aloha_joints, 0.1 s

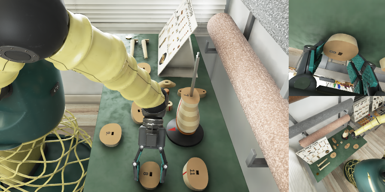R joints 134 16 32 123 100 78 -17, 611 -218 29, 9 -68 -73, 99 13 0, 65. Torso joints 405. Base. Camera 678 -607 698, -16 73 -66, 98 22 1
[2.344, 0.271, 0.566, 2.139, 1.743, 1.369, -0.295, 0.58, 0.405, 0.000, 0.000, 0.000]

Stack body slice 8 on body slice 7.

[2.357, 0.275, 0.569, 2.144, 1.749, 1.374, -0.301, 0.45, 0.405, 0.000, 0.000, 0.000]
